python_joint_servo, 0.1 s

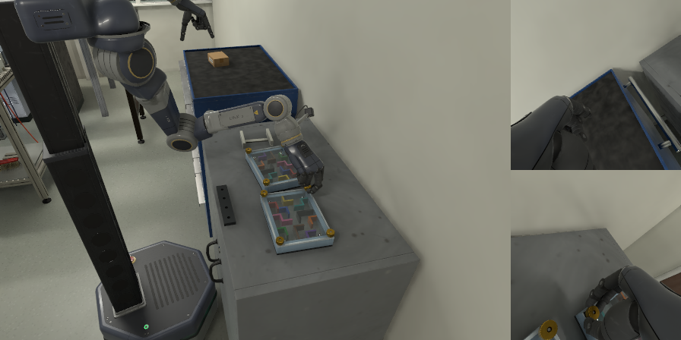R joints -29 31 59 93 -50 -78 37, 470 -402 50, 1 0 -100, 27 -96 0, 12, tips 15 33 124, 24 59 125, 6 61 125, -10 42 56, -22 42 51. L joints 87 93 -65 122 88 -77 30, 402 292 302, 0 0 -100, -99 12 0, 71, tips 15 12 123, 15 -104 124, 6 -44 74, -10 -41 66, -21 -39 60. Torso joints 690. Base. Camera 17 -979 643, 36 72 -60, 90 -44 0
right.servo_j([-0.500, 0.541, 1.038, 1.628, -0.867, -1.361, 0.644])
right.gripper.move(0.012)
right.move_thumb(0.015, 0.033, 0.124)
right.move_index(0.024, 0.059, 0.125)
right.move_middle(0.006, 0.061, 0.125)
right.move_ring(-0.010, 0.042, 0.056)
right.move_little(-0.022, 0.042, 0.051)
left.servo_j([1.523, 1.620, -1.138, 2.129, 1.529, -1.347, 0.525])
left.gripper.move(0.071)
left.move_thumb(0.015, 0.012, 0.123)
left.move_index(0.015, -0.104, 0.124)
left.move_middle(0.006, -0.044, 0.074)
left.move_ring(-0.010, -0.041, 0.066)
left.move_little(-0.021, -0.039, 0.060)
torso.move(0.690)
base.move(0.000, 0.000, 0.000)

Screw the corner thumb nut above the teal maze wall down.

right.servo_j([-0.482, 0.621, 1.027, 1.538, -1.039, -1.434, 0.870])
right.gripper.move(0.000)
right.move_thumb(0.015, 0.042, 0.121)
right.move_index(0.023, 0.053, 0.123)
right.move_middle(0.006, 0.056, 0.123)
right.move_ring(-0.010, 0.043, 0.056)
right.move_little(-0.021, 0.041, 0.052)
left.servo_j([1.525, 1.620, -1.137, 2.130, 1.530, -1.347, 0.524])
left.move_thumb(0.015, 0.013, 0.123)
left.move_index(0.015, -0.106, 0.124)
left.move_middle(0.006, -0.044, 0.075)
